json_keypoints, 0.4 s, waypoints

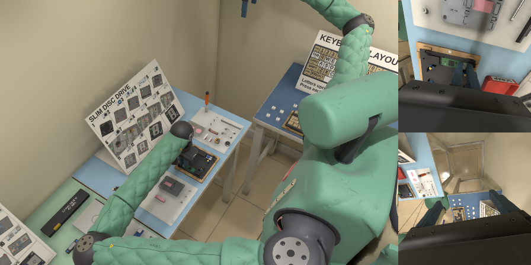R 543 -718 1226, 0 0 -100, 0 -100 0, 110. L 559 -126 825, 0 -1 -100, 99 -12 0, 11. Camera 174 535 1978, 27 -57 -78, -90 -44 0
{"right": {"points": [543.5, -717.9, 1345.7, 543.4, -652.8, 1225.7, 543.3, -782.8, 1225.6]}, "left": {"points": [559.2, -125.1, 945.1, 574.0, -128.0, 825.0, 543.6, -124.4, 825.1]}}

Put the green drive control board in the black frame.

{"right": {"points": [543.7, -718.1, 1345.5, 543.6, -652.9, 1225.6, 543.6, -782.9, 1225.4]}, "left": {"points": [556.5, -125.9, 950.2, 573.2, -127.4, 830.2, 539.8, -123.4, 830.2]}}
